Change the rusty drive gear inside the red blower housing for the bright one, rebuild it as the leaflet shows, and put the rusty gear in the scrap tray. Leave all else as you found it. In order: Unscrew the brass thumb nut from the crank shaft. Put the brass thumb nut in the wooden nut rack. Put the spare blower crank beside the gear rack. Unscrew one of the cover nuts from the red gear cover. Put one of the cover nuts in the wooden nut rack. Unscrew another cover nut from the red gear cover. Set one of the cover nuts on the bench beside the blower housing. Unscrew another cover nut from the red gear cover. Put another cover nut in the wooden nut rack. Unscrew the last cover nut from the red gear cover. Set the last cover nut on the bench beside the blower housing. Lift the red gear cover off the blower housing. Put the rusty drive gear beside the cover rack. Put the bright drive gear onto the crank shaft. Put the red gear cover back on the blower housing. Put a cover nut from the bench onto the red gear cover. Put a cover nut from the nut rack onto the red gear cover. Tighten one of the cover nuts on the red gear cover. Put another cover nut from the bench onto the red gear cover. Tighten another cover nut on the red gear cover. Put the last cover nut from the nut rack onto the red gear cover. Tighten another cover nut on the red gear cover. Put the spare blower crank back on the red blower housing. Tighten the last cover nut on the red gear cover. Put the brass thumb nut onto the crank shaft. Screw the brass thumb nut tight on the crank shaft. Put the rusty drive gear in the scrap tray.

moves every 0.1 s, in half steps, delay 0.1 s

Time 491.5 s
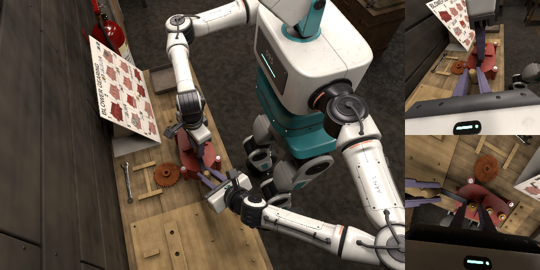C558 R479726373500600500435500576035e469659447 L484721350450556566580501560023e584660278

R500498500500384500500
R500500500500410500500
R500500500500456500500
R500500500
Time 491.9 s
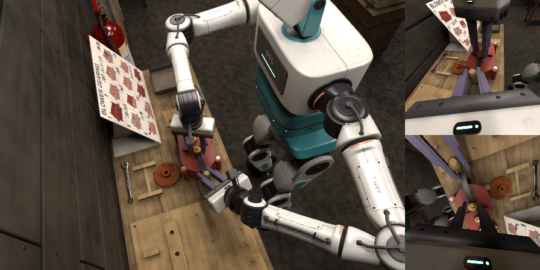C558 R479726373500600500401500513035e469659448 L484721350450556566580501560023e584660278

hold
hold
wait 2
R502502500
hold
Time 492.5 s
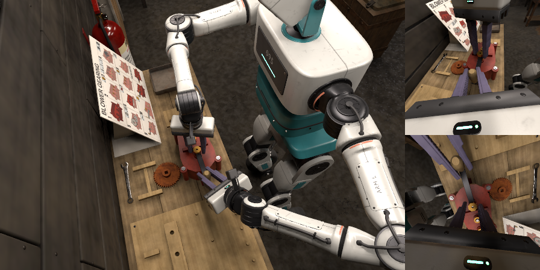C558 R479726373500600500401500512035e469659448 L484721350450556566580501560023e584660278

hold
hold
R500500500500500500465
hold
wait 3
